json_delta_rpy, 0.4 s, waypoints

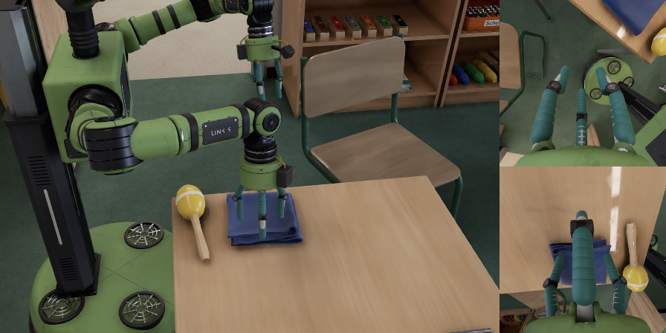R 410 -428 102, -2 -21 -98, -91 -41 10, 84. L 481 -49 182, 6 -34 -94, -51 -82 26, 46. Camera 278 -1255 874, 10 79 -60, 99 -13 0

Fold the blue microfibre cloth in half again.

{"right": {"position": {"x": -18.3, "y": 14.5, "z": -8.5}, "rotation": {"roll": 5.7, "pitch": -2.8, "yaw": 4.7}, "grip": 0.43}, "left": {"position": {"x": 0.0, "y": 0.0, "z": 0.1}}}
